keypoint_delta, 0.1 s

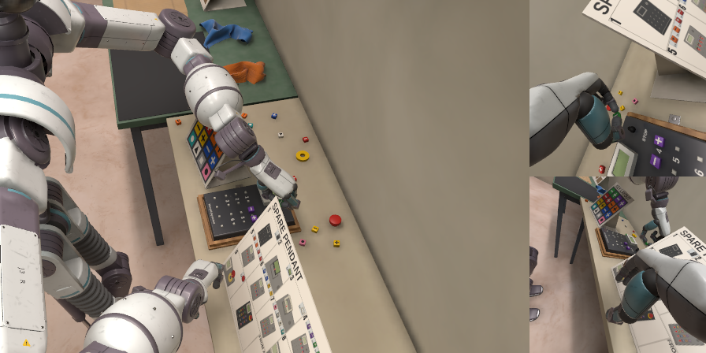R -136 1217 699, 2 100 6, 37 -6 93, 70, tips 21 13 153, 30 103 155, 6 104 155. L 65 1204 990, 16 98 16, -87 6 49, 3, tips 24 -40 133, 27 -72 135, 9 -56 79. Base. Camera 2094, 1 74 67, 100 -1 0

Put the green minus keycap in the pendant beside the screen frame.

R500500500500500500500501500t500500500i500500500m500500500 L466507533498500500493500513t501491496i501509496m500501501
